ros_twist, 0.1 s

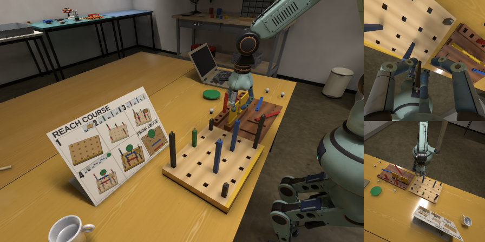R 393 158 956, -1 -2 -100, -3 -100 2, 32, tips 0 -24 146, 21 12 146, -21 12 146. Base. Camera 182 848 1373, 47 -67 -58, -82 -57 -1

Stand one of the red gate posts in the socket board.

twist: {linear: {x: 0.113, y: -0.196, z: -0.009}, angular: {x: 0.00, y: 0.00, z: 0.00}}
gripper: {position: 0.033}
thumb: {thumb_x: 0.000, thumb_y: 0.000, thumb_z: 0.000}
index: {index_x: 0.000, index_y: 0.000, index_z: 0.000}
middle: {middle_x: 0.000, middle_y: 0.000, middle_z: 0.000}
cmd_vel: {linear: {x: 0.000, y: 0.000}, angular: {z: 0.00}}
